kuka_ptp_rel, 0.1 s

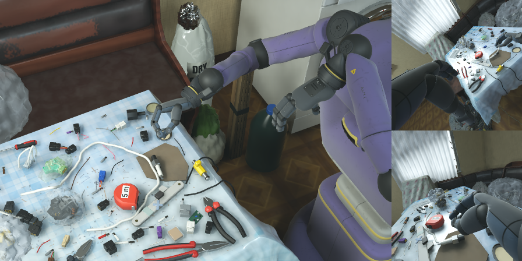R joints 46 43 -27 106 26 -46 89, 686 -257 106, 52 66 -54, 83 -55 14, 0, tips 17 38 103, 26 46 105, 7 46 105. L joints 123 10 -64 105 76 -116 88, 468 3 328, 0 0 -100, -100 0 0, 83, tips 17 11 104, 26 -92 107, 7 -92 107. Torso joints 180. Camera 1133 733 1315, -33 -59 -74, -90 44 4

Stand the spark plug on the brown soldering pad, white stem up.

R: PTP_REL {A1 3.14, A2 -0.11, A3 -2.20, A4 -1.01, A5 1.40, A6 -3.30, A7 -2.73}
R: GRIP(32.7)
R: SET_index({index_x 0.0, index_y 2.2, index_z -0.4})
R: SET_middle({middle_x 0.0, middle_y -0.8, middle_z -1.4})
